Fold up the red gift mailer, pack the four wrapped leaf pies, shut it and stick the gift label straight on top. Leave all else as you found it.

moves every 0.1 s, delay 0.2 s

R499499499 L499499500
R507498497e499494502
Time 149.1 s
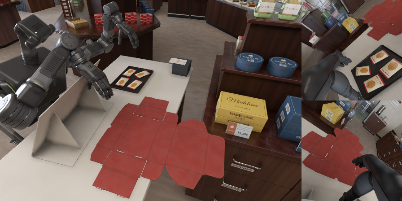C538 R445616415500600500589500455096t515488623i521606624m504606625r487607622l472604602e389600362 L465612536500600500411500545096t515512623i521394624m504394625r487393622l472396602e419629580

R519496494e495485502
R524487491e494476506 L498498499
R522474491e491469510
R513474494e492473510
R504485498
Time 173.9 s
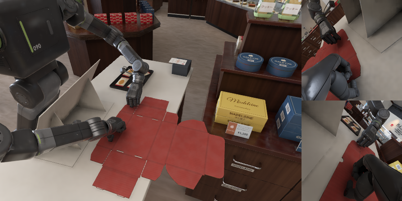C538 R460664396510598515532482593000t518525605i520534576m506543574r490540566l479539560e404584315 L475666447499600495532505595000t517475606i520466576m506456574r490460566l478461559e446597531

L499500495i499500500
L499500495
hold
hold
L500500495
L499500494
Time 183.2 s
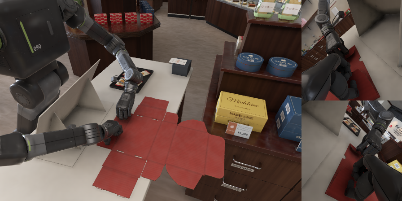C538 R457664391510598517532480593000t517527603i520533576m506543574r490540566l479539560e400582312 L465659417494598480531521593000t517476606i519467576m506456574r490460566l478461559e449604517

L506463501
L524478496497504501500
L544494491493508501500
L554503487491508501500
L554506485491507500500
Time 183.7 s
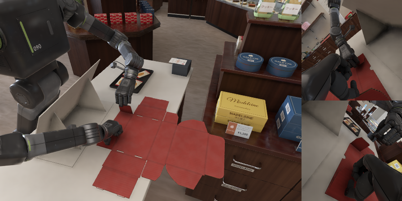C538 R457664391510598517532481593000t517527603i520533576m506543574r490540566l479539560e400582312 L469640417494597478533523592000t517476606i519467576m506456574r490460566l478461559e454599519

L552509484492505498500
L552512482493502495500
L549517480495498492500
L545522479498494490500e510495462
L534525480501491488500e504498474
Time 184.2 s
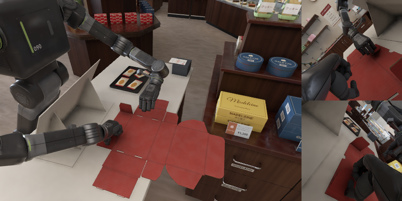C538 R457664391510598517532481593000t517527603i520533576m506543574r490540566l479539560e400582312 L496644407492593464543536583000t517476606i519467576m506456574r490460566l478461559e462600498

R499505502 L524526482503488486500
R499491502e499496497 L514526485505486486500
R499475502e501484493 L507524488505487487500
R499462501 L502520492503492491500
R498458500 L498517498
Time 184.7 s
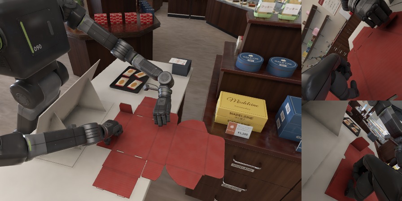C538 R457663391510598517532481593000t517526605i520533576m506543574r490540566l479539560e401581311 L513657397516593466536526590000t517476606i519467576m506456574r490460566l478461559e463600485

R497458501 L498517501500499498500
R499463499 L499515502
R511484485498500498500e497489495 L499513502
R525506470496500496500
R532517463495501496500 L500512501
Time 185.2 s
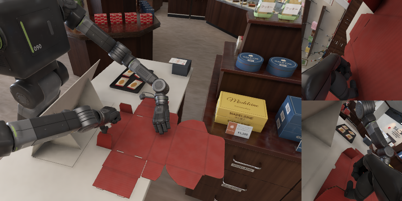C538 R456643390510598518531479593000t517524606i520533576m506543574r490540566l479539560e399569306 L514664395527592470531522593000t516474604i519467576m506456574r490460566l478461559e460603483

R533517463495501496500
R534516462495501495500 L499512501
R534516462495501495500
R534516462494501495500e508508507
R534515463494501495500e511508509
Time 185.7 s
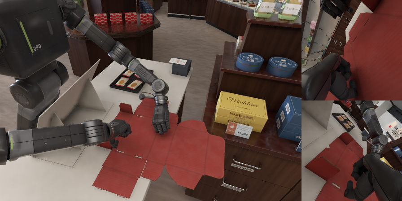C538 R471648372518598510531485594000t517524606i520533576m506543574r490540566l479539560e398573307 L514664395528592471531520593000t515474604i519467576m506456574r490460566l478461559e460603483

R535516463494501495500e512510511
R534517464495501495500e514512513
R533516465495501495500e515513515
R530516467494501496500
R519517482
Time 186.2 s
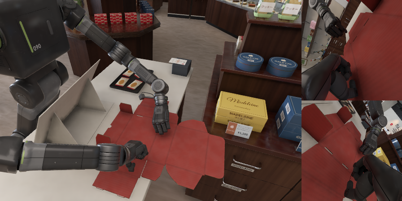C538 R488657351527596500532491594000t517524606i520533576m506543574r490540566l479539560e404578312 L514664395528592471531520593000t515474604i519467576m506456574r490460566l478461559e460603483

R508518495498500499500
R503512502
R502506502
R502501503
R502501504
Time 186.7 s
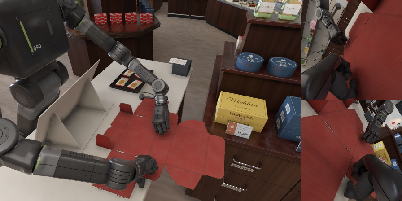C538 R496665343530595495532495595000t517524606i520533576m506543574r490540566l479539560e409584319 L514664395528592471531520593000t515474604i519467576m506456574r490460566l478461559e460603483

R503501505
R503501507
R503500507
R503501507
R503501507
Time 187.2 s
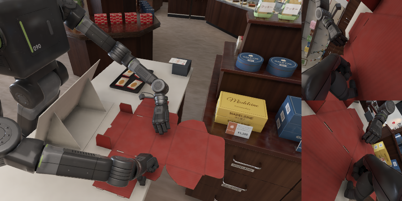C538 R497665345531595494532495595000t517524606i520533576m506543574r490540566l479539560e410585319 L514664395528592471531520593000t515474604i519467576m506456574r490460566l478461559e460603483

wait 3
R502501504
R502500503
R502498503
R502495503501500500500
R502492503502500499500
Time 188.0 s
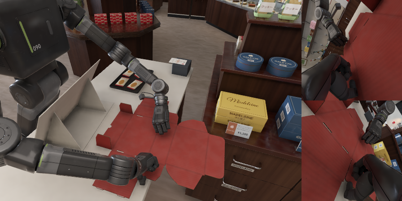C538 R497665345531595494532495595001t517522608i520533576m506543574r490540566l479539560e410584319 L514664395528592471531520593000t515474604i519467576m506456574r490460566l478461559e460603483

R503490504504500499500
R503487505506499499500
R503485507507499498500
R503483509509500497500
R504483510511500497500e495503498
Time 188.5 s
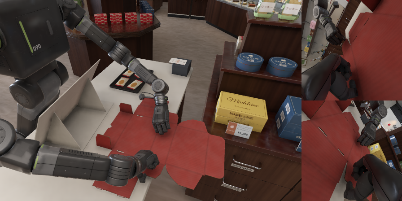C538 R498660346532595500532489594001t517522608i520533576m506543574r490540566l479539560e409584318 L514664395528592471531520593000t515474604i519467576m506456574r490460566l478461559e460603483

R504484513511500497500e497503499
R505487515510500497500e498504501
R506489517509499497500
R506492519507499498500
R508498525501500501500
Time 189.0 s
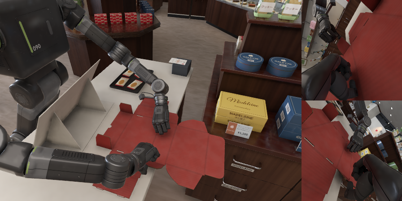C538 R499651350538591515531472591000t516524606i520533576m506543574r490540566l479539560e406584316 L514664395528592471531520593000t515474604i519467576m506456574r490460566l478461559e460603483

R511505531494500503500
R512514537493499503500
R512525538496500502500e520506519
R511534533497500501500
R509536523496500501500i500500502
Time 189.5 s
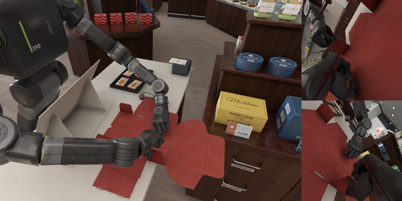C538 R503651364536592512531476592000t516526605i520533575m506543574r490540566l479539560e411583319 L514664395528592471531520593000t515474604i519467576m506456574r490460566l478461559e460603482

R506530514i499500502
R502522506i499500500
R500512502
hold
Ri501500500
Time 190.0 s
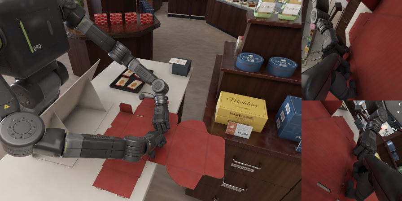C538 R507663373536593509532479593000t516526604i519533577m506543574r490540566l479539560e417590330 L514664395528592471531520593000t515474604i519467576m506456574r490460566l478461559e460603483

hold
L499507501
L500488501
L502469504499501502500
R500507502 L508473518501500503500
L511493534505501504500e508488517
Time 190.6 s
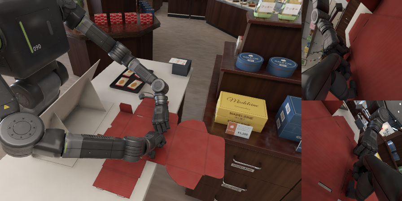C538 R507663372536593508532479593000t515526603i520533576m506543574r490540566l479539560e417590329 L514663395527592471531520593000t516475606i519467576m506456574r490460566l478461559e461603484

L513505542507501505500e507489514
L515505542507501505500e507489511
L515507542507501506500
L515508542507501506500
L514507543507501505500
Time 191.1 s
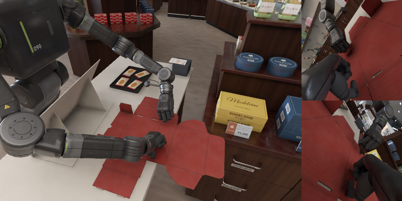C538 R507663372536593508532480593000t516526603i520533576m506543574r490540566l479539560e417590330 L520658411520596479531514594000t517476606i519467576m506456574r490460566l478461559e465597492

L512506540507501505500
L508510524
L502514507502500501500
L499511498
L500504498
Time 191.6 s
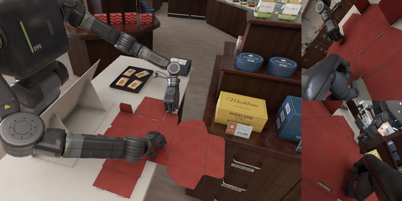C538 R507663372535593508532480593000t516526603i520533576m506543574r490540566l479539560e417590330 L526662431512599489532506595000t517476606i519467576m506456574r490460566l478461559e468593493

L500500496
L499500496
L499500495
L498500495
L498500494
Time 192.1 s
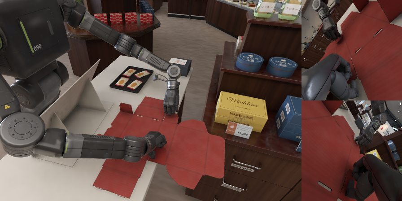C538 R507663372535593508532480593000t516527603i520533576m506543574r490540566l479539560e417590330 L526665429512599490532506595000t517476606i519467576m506456574r490460566l478461559e467594490

L498500493
hold
hold
L498500495
hold
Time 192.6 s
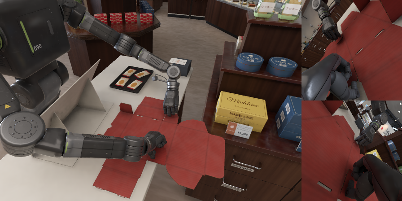C538 R507663372535593508532480593000t516526603i520533576m506543574r490540566l479539560e418590330 L525665428512599491531505595001t517478608i519467576m506456574r490460566l478461559e467594489

hold
L498500494
L498500493
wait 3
L497500494
L497498494
L498495494
L498492494498501501500
L498489494495501502500
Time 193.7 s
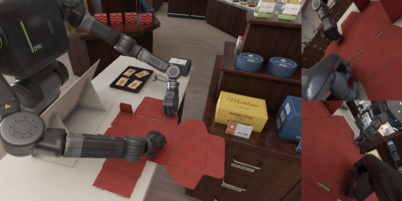C538 R507663372535593508532480593000t516526603i520533576m506543574r490540566l479539560e417590330 L525664428512599491531505595003t517479609i519467576m506456574r490460566l478461559e467594490

L497486493494500502500
L496484491493500502500
L496483489491501503500
L496484487489501504500
L495485485489500504500
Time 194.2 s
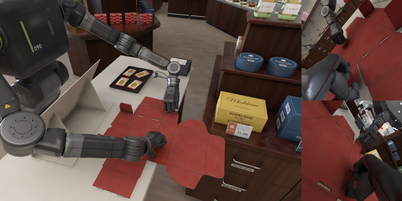C538 R507663372535593508532480593000t516526603i520533576m506543574r490540566l479539560e417590330 L525658427509598482531514594003t517479608i519467576m506456574r490460566l478461559e467594493

L494487484490500503500e500502500
L493490482491501503500
L492493480493501503500
L491499474500500501500
L489506469506500498500
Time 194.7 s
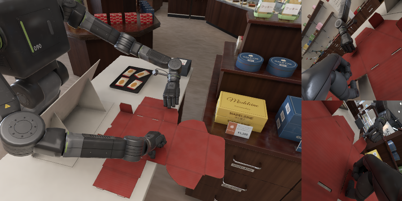C538 R507663372536593508532480593000t516526603i520533576m506543574r490540566l479539560e417590330 L523649421504594466530531590000t517475604i519467576m506456574r490460566l478461559e467594494

L488515465507501498500
L487525464505500499500
L490529467503500499500
L491534476503500499500
L495529485502500499500
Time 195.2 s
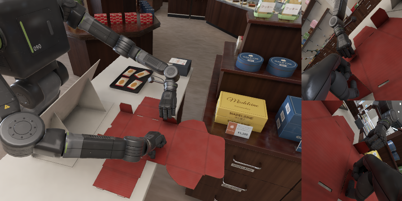C538 R507663372536593509532479593000t515527603i520533576m506543574r490540566l479539560e417590330 L517654404506596473531524592000t517476606i519467576m506456574r490460566l478461559e467595485

L499521495
L501511500
hold
hold
hold
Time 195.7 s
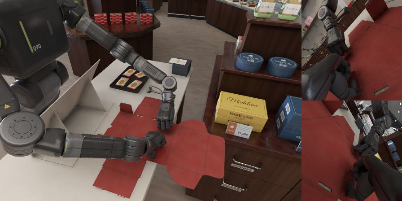C538 R507663373536593508532480593000t515526603i520533576m506543574r490540566l479539560e418590330 L515663400507597476531520593000t517474603i519467576m506456574r490460566l478461559e465596474

R500491502
R500474501
R502463499e500475481
R501461498e501473482 L498508500
R501460499
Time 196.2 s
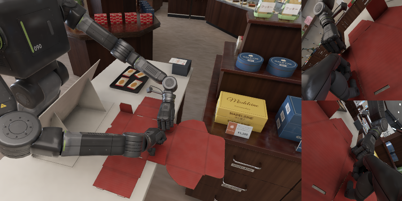C538 R507657373536593509531479593000t517524606i520533576m506543574r490540566l479539560e417587327 L516663400507597477531520593000t518474603i519467576m506456574r490460566l478461559e465596475

R498465502500500501500
R487489509501499503500
R475516517502499505500
R468532520502499506500
R468532521502499506500e494511501 L498505500
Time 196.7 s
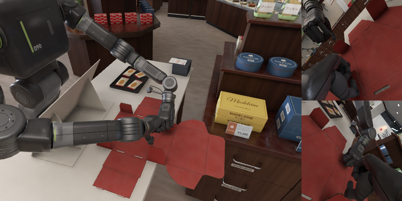C538 R503644375533594510531479593000t517524606i520533576m506543574r490540566l479539560e416576319 L516663400507597477531520593000t518474603i519467576m506456574r490460566l478461559e465596474

R467532522502498506500e495511502 L499492500
R469529521502498505500e495512503 L499476500
R479524513501499503500 L499461500e507493525
R490518505 L498456501e509489523
R497516501 L498457501499500500500e508488518
